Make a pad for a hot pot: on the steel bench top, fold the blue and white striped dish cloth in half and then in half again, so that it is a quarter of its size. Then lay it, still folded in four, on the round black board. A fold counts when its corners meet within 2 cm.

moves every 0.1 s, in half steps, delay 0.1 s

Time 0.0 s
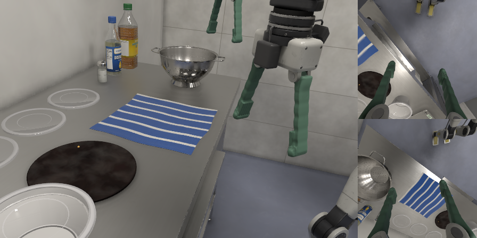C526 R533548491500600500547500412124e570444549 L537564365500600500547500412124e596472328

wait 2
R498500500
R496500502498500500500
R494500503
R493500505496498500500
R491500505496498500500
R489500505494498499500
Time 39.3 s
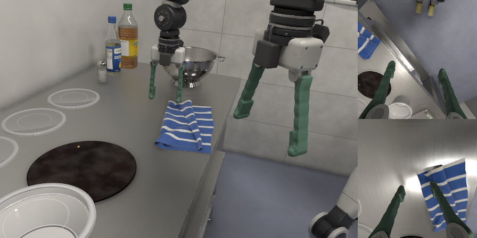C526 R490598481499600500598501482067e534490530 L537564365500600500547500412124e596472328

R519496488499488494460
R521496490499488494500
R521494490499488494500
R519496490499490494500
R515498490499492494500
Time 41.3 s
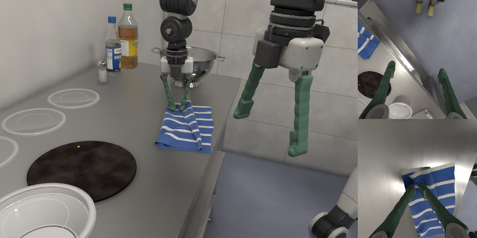C526 R500606477507600499599493493012e533493528 L537564365500600500547500412124e596472328

R526504501
R512504501
hold
hold
hold
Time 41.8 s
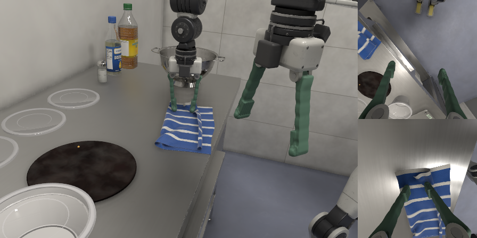C526 R505605476503600499600497493047e535493531 L537564365500600500547500412124e596472328

hold
hold
hold
hold
hold
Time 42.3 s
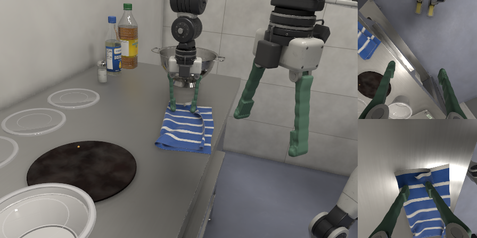C526 R505605476503600499600497493047e535493531 L537564365500600500547500412124e596472328

R516508502500500498540
R532510500500500500540
R538510500500500500540
R534512500500500498540
R528514501500500496540
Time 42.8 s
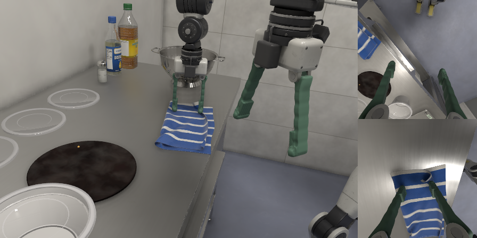C526 R510605476501600499600499492074e536493533 L537564365500600500547500412124e596472328

R520514502502500496534
R512512503
hold
hold
hold
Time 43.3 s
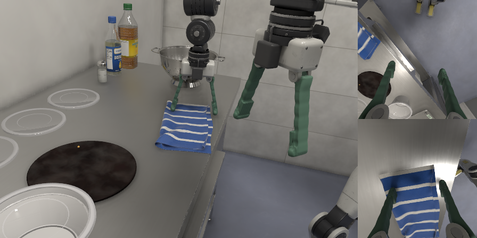C526 R514606475501600500600499492122e537494534 L537564365500600500547500412124e596472328

R500488504
R500470498e500484500
R495460472e490478483
R494460446e477474458
R491472424500500498500
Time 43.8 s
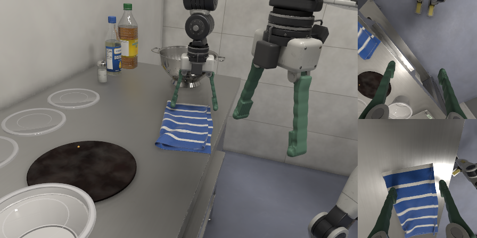C526 R514601474502600500600498492122e536491533 L537564365500600500547500412124e596473328

R486486409500502498500
R485496405
R483494405500500498500
R485494405500500498500
R487494407e478492410
